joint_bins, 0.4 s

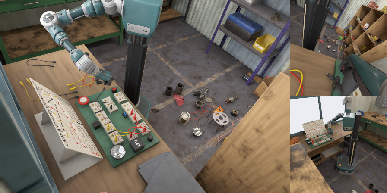R joints 54 59 -80 116 100 -66 -72, 328 -115 845, -4 -2 -100, -49 87 0, 10, tips 17 29 107, 18 65 108, 6 43 74, -10 40 66, -21 39 60. Torso joints 722. Base. Camera 1211 182 1791, -67 -3 -74, -19 97 14

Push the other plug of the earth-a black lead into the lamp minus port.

122 112 122 107 124 119 104 28 128 128 128 128 128 128 128 128 128 128 128 128 128 128 128 128 128 128 128
